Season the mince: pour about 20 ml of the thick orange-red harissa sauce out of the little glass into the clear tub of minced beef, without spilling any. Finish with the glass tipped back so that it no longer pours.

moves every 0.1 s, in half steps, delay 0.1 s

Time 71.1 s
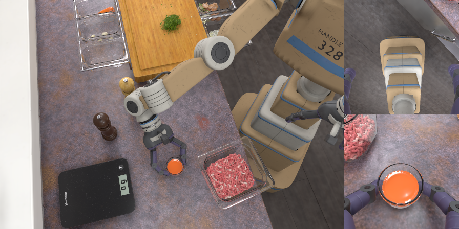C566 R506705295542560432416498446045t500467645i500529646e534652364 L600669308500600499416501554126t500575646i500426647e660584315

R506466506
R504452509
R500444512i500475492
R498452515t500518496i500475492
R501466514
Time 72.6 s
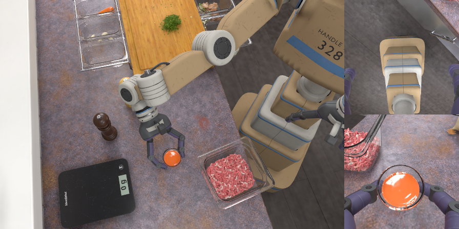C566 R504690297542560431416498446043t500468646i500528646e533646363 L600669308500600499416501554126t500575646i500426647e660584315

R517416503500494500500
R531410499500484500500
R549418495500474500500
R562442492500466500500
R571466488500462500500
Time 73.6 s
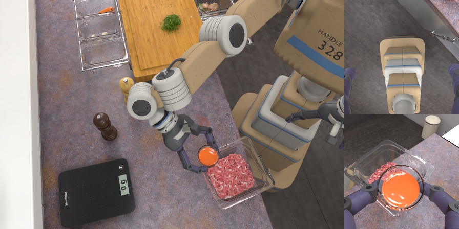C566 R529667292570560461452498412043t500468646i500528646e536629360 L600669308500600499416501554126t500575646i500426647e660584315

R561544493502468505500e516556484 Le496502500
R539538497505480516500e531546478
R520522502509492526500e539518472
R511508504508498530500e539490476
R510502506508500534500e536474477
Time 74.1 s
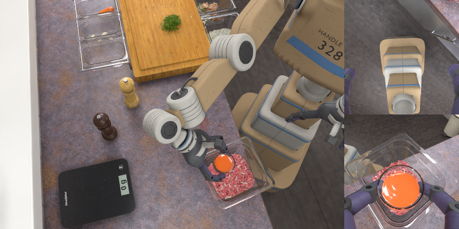C566 R539676290568570478471499404043t500468646i500528646e543638354 L600669308500600499416501554126t500575646i500426647e660584315

R506500506508502534500e530474483
R505500507508500530500e523472488
R503500506507500525500e518472492
R503498506505500519500
R505496507
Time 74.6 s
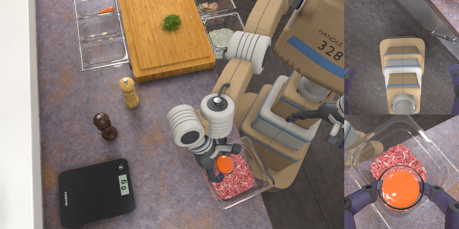C566 R539678290547586483471497404043t500468646i500528646e551632349 L600669308500600499416501554126t500575646i500426647e660584315

R505498507502500504500
hold
hold
hold
hold
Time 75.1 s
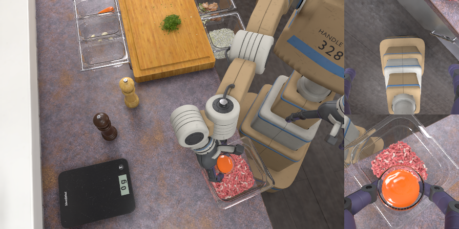C566 R539678290545588484471498404043t500468646i500528646e552631349 L600669308500600499416501554126t500575646i500426647e660584315

hold
hold
hold
R506498506 L503494502
Re497494501 L503490502e495498497
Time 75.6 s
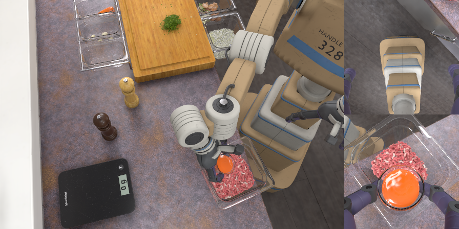C566 R539678290545588484471498404043t500468646i500528646e552631349 L600669308500600499416501554126t500575646i500426647e660584315

R506498506e497490501 L503482502e496492495
Re497490501 L503476499e496484495
Re499492502 L504470500e497476498
Re499488502 L503466502e497472498
Re499486502 L503460502e497468498
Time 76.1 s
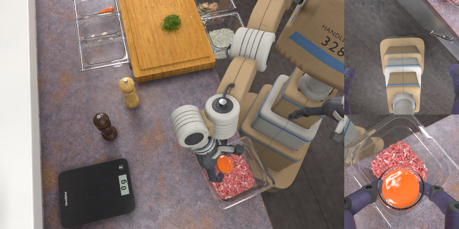C566 R539678290545588484471498404043t500468646i500528646e552629349 L600663308500600499416500554126t500575646i500426647e660580315

Re499488502 L503458502e496466500
Re499486502 L503456502e496464500
Re498484503 L503458502e495464497
Re498484503 L503460502e495464497
Re498484503 L503460499e497466498
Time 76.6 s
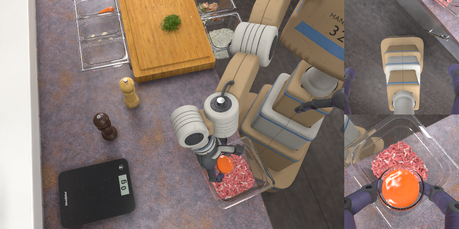C566 R539678290545588484471498404043t500468646i500528646e553624349 L600653308500600499416500554126t500575646i500426647e659570315

Re498486503 L504464500e497472498
Re498488503 L503468502e497476498
Re498488503 L503474502e496480500
R506494506 L503482502e496488500
L504488500e497496498
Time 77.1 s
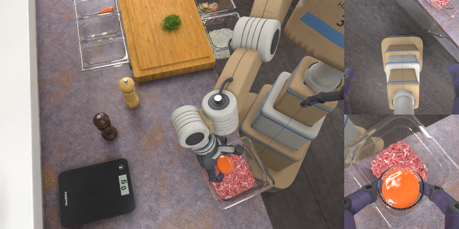C566 R539678290545588484471498404043t500468646i500528646e553620350 L600645308500600499416500554126t500575646i500426647e659561314

hold
R504494505
L503498502
hold
hold
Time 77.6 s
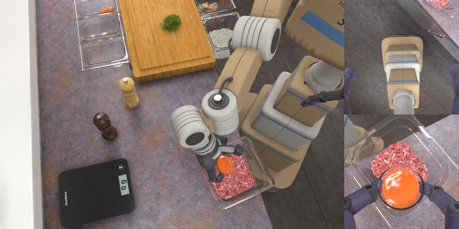C566 R539678290545588484471498404043t500468646i500528646e553620350 L600644308500600499416500554126t500575646i500426647e659560314

R506496506496502502500
R507496504490506506500
R509496500484508507500e520518493
R511496501481510510500e518518496
R509496500478514511500e520534497
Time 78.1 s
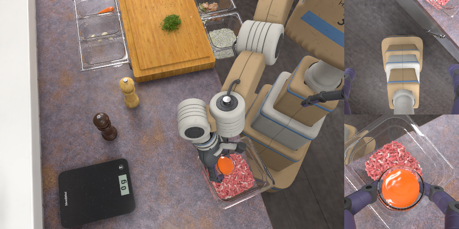C566 R540678289541588474467488406043t500468646i500528646e555622349 L600644308500600499416501554126t500575646i500426647e659560314

R507498499477516512500e517572510
R509498496478512511500
R513498498479508509500
R511498501484508507500
R509496505490506506500
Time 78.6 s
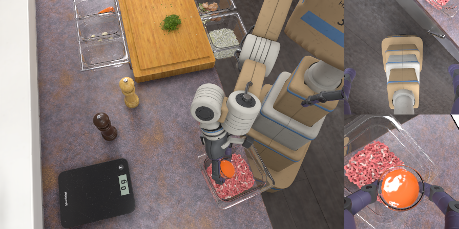C566 R541679287528584453459466415043t500468646i500528646e559640353 L600644308500600499416500554126t500575646i500426647e659560314

R507496504491504516500
R506498506491502527500
R509498505490500534500
R509496505492500535500
R510492503492500535500e521538523
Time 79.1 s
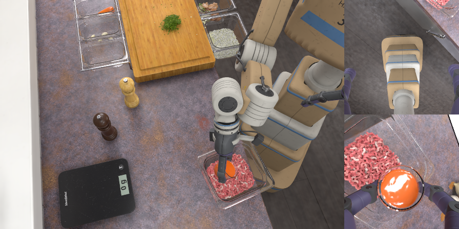C566 R542679287509583446466451420043t500468646i500528646e562653359 L600644308500600499416501554126t500575646i500426647e659560314

R510488503492500535500e517536526
R511488504490500534500e510532526
R510488506491500536500e501532526
R510488506491500536500e496528528
R511488504490498534500e491522527
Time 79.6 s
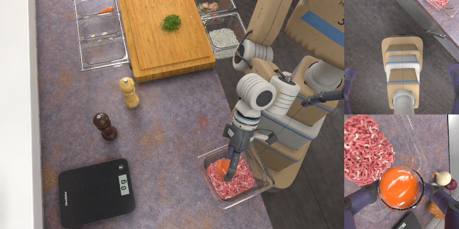C566 R543678287482578440484438424043t500468646i500528646e564662367 L600644308500600499416500554126t500575646i500426647e659560314

R513488505490500534500e481514526
R513490505491500532500e468506523
R510492503494500522500e478502515
R507496504e495504504
R505494503500498500500
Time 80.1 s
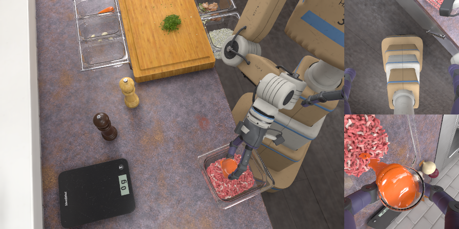C566 R544677287464567435501431428043t500468646i500528646e557665373 L600644308500600499416500554126t500575646i500426647e659560314

hold
hold
hold
hold
hold
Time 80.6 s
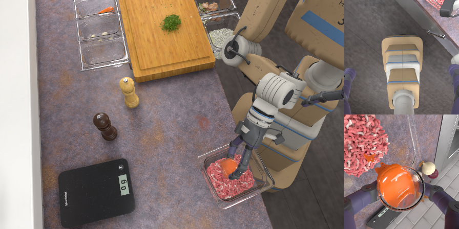C566 R544677287465568435501431428043t500468646i500528646e557665374 L600644308500600499416501554126t500575646i500426647e659560314

hold
hold
hold
hold
hold
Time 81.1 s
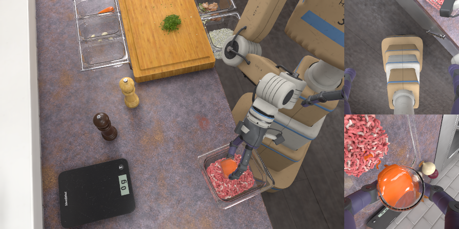C566 R544677287465568435501431428043t500468646i500528646e557665374 L600644308500600499416501554126t500575646i500426647e659560314

hold
hold
R503494502501500498500
R499496502503500486500
R496498500507502472500
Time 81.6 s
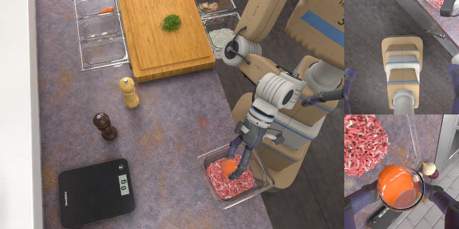C566 R544677287466569435500431427043t500468646i500528646e557665373 L600644308500600499416501554126t500575646i500426647e659560314

R495504502508502465500
R495502502508500465500
R495504502509500464500
R496504500509500464500
R496502500509500464500
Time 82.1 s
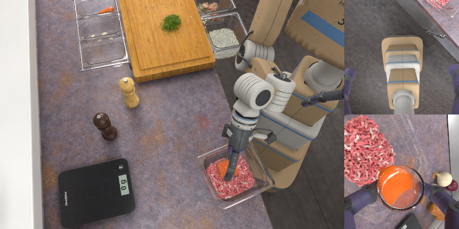C566 R542678287490580441479440423043t500469646i500528646e566664368 L600644308500600499416501554126t500575646i500426647e659560314

R497502501509500464500
R497498501509500464500
R497494501509500464500
R497492501510500466500
R497492501510502466500
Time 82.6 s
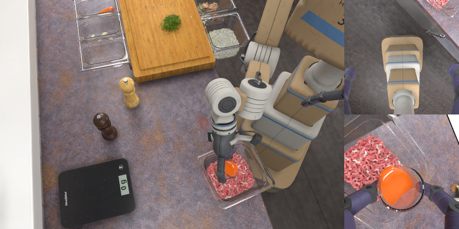C566 R541679287518583448461457418043t500469646i500528646e567656360 L600644308500600499416501554126t500575646i500426647e659560314

R499490502509502464500
R499488502509500464500
R501486503509500464500
R501486503509500464500
R500488504508500465500
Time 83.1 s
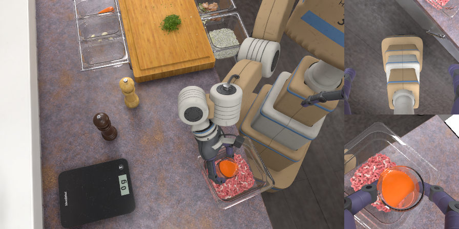C566 R541677286545577454450479416043t500469646i500528646e561643353 L600644308500600499416501554126t500575646i500426647e659560314

R502488504508500465500
R504490505507502472500
R505490503505502480500
R505492503
R505494503501500498500
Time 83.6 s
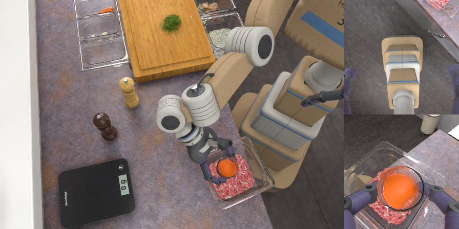C566 R541675286564565458447498415043t500469646i500528646e552630352 L599644308500600499416501554126t500575646i500426647e659560314

hold
hold
hold
hold
R507494508
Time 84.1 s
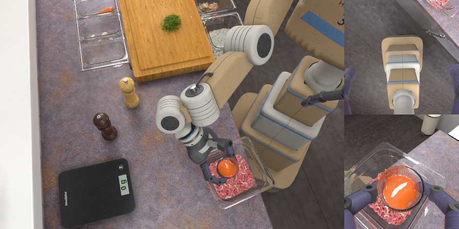C566 R541675286564565459447498415043t500469646i500528646e551629353 L600644308500600499416501554126t500575646i500426647e659560314

R508494509e498496499
R508494509
hold
hold
hold
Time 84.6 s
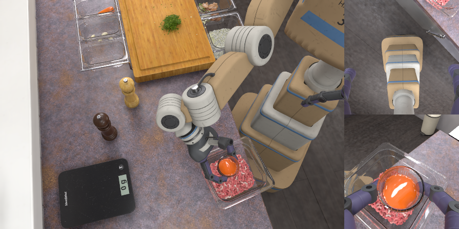C566 R541674287564565458447498415043t500469646i500528646e551630352 L600644308500600499416501554126t500575646i500426647e659560314

hold
hold
hold
hold
hold
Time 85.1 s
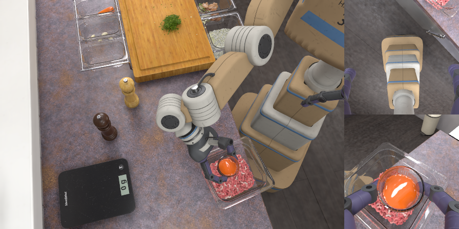C566 R541674287564565459447498415043t500469646i500528646e551629352 L599644308500600499416501554126t500575646i500426647e659560314

hold
hold
hold
hold
hold
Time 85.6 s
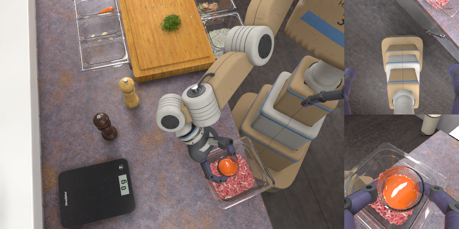C566 R541674287564565459447498415043t500469646i500528646e551629352 L599644308500600499416501554126t500575646i500426647e659560314

hold
hold
hold
hold
hold
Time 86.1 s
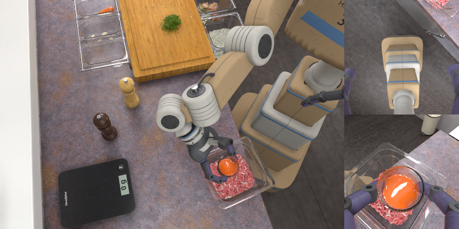C566 R541674287564565459447498415043t500469646i500528646e551629352 L599644308500600499416501554126t500575646i500426647e659560314

hold
hold
hold
hold
hold
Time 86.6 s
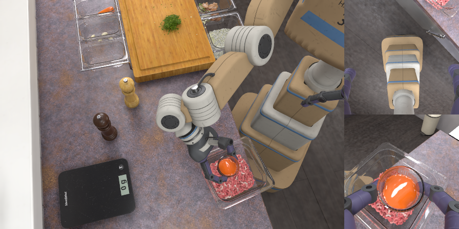C566 R541674287564565459447498415043t500469646i500528646e551629352 L599644308500600499416501554126t500575646i500426647e659560314

hold
hold
hold
hold
hold
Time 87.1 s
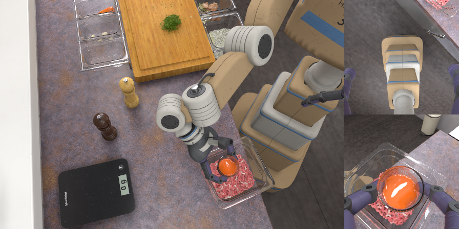C566 R541674287564565459447498415043t500469646i500528646e551629352 L599644308500600499416501554126t500575646i500426647e659560314

hold
hold
hold
hold
hold
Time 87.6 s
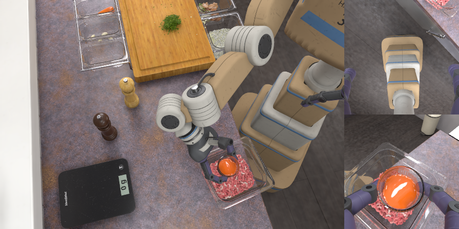C566 R541674287564565459447498415043t500469646i500528646e551629352 L599644308500600499416501554126t500575646i500426647e659560314

hold
hold
hold
hold
hold
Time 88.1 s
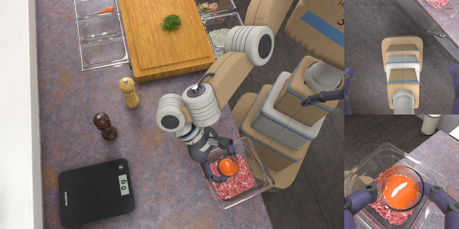C566 R541674287564565459447498415043t500469646i500528646e551629352 L599644308500600499416501554126t500575646i500426647e659560314

hold
hold
hold
hold
hold
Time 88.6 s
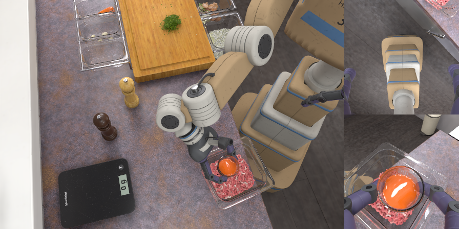C566 R541674287564565459447498415043t500469646i500528646e551629352 L599644308500600499416501554126t500575646i500426647e659560314

hold
hold
hold
hold
hold
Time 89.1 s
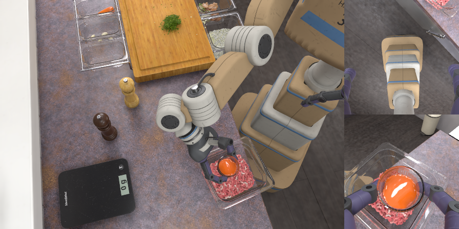C566 R541674287564565459447498415043t500469646i500528646e551629352 L599644308500600499416501554126t500575646i500426647e659560314

hold
hold
hold
hold
hold
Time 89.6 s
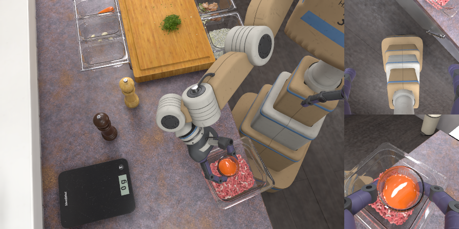C566 R541674287564565459447498415043t500469646i500528646e551629352 L599644308500600499416501554126t500575646i500426647e659560314

hold
hold
hold
hold
hold
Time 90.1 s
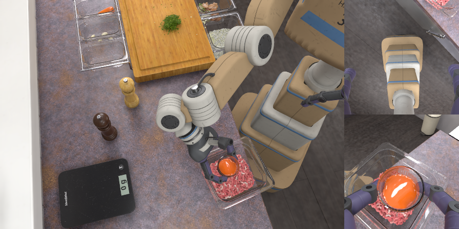C566 R541674287564565459447498415043t500469646i500528646e551629352 L599644308500600499416501554126t500575646i500426647e659560314

hold
hold
hold
hold
hold
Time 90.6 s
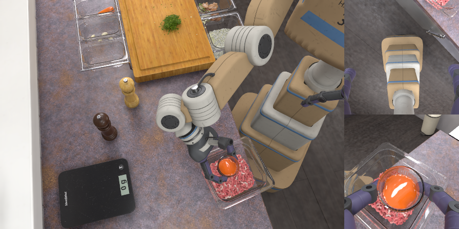C566 R541674287564565459447498415043t500469646i500528646e551629352 L599644308500600499416501554126t500575646i500426647e659560314

hold
hold
hold
hold
hold
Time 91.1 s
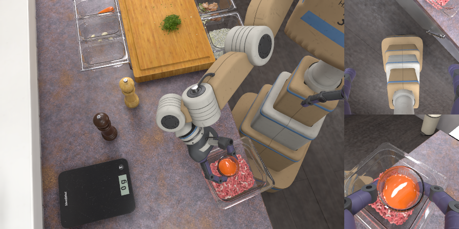C566 R541674287564565459447498415043t500469646i500528646e551629352 L599644308500600499416501554126t500575646i500426647e659560314

hold
hold
hold
R498482508500504500500
R485468510500508500500
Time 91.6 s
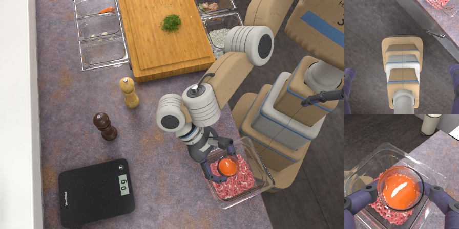C566 R541674287564565458447498415043t500469646i500528646e551629352 L599644308500600499416501554126t500575646i500426647e659560314

R465460517500518500500
R446460522500526500500
R432474526502532501500
R423486530502536501500
R422496532502538501500
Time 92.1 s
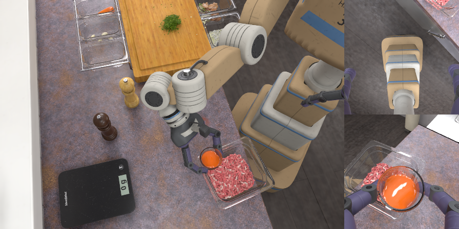C566 R527666291553565446430498429043t500469646i500528646e548630355 L599644308500600499416501554126t500575646i500426647e659560314

R423498530499538502500
R422506527499538502500
R428520526502536501500
R445548520502526501500
R467574514502516501500
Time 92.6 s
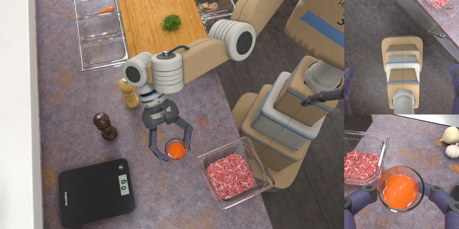C566 R505670297532566432410498456043t500469646i500528646e542633360 L599644308500600499416501554126t500575646i500426647e659560314

R489590507501510503500
R501592503501504503500
R508584498
R510572494
R509558492
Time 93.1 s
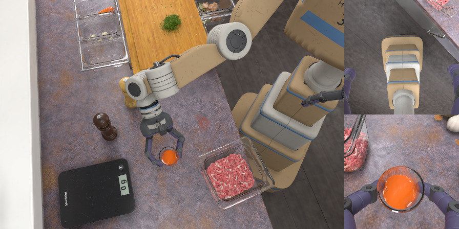C566 R502694298529566431408498460043t500469646i500528646e542638362 L599644308500600499416500554126t500575646i500426647e659560314

R509548492
R508532493
R508518498
R506506501
hold
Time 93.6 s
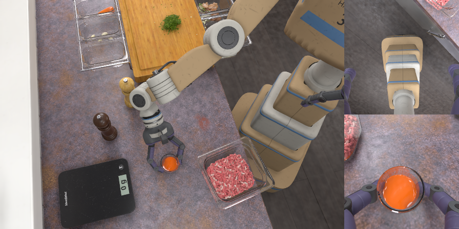C566 R502704296528566431408498461042t500469646i500528646e539640366 L599644308500600499416501554126t500575646i500426647e659560314

hold
hold
hold
hold
R508494502
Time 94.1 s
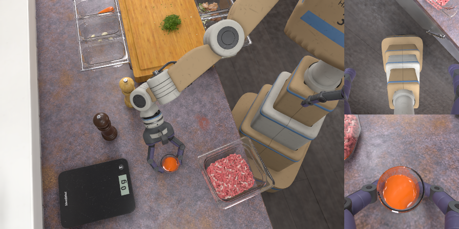C566 R502704296528566431408498461042t500469646i500528646e539640366 L599644308500600499416501554126t500575646i500426647e659560314

hold
R508494502
hold
hold
hold
